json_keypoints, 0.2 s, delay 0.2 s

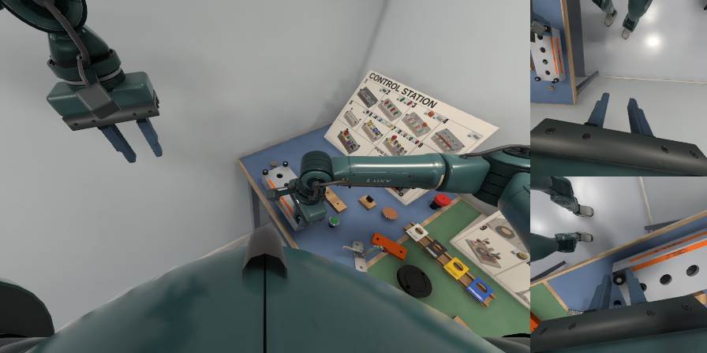R 370 -98 931, 2 2 -100, 94 35 2, 27. L 362 216 1194, -1 0 -100, -34 94 0, 33. Base. Head 0 50. Camera 106 0 1430, 64 0 -77, 0 -100 0
{"right": {"points": [368.1, -100.5, 1050.8, 348.5, -106.6, 930.3, 392.4, -90.4, 931.4]}, "left": {"points": [362.7, 215.3, 1313.8, 352.9, 240.8, 1194.0, 371.2, 190.6, 1193.7]}, "base": [0.0, 0.0, 0.000], "head": [-0.001, 0.874]}

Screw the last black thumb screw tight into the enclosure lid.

{"right": {"points": [368.8, -100.7, 1049.7, 364.0, -121.4, 929.3, 376.6, -76.3, 930.1]}, "left": {"points": [362.8, 215.6, 1314.1, 353.1, 241.0, 1194.2, 371.4, 190.8, 1194.0]}, "head": [-0.003, 0.872]}
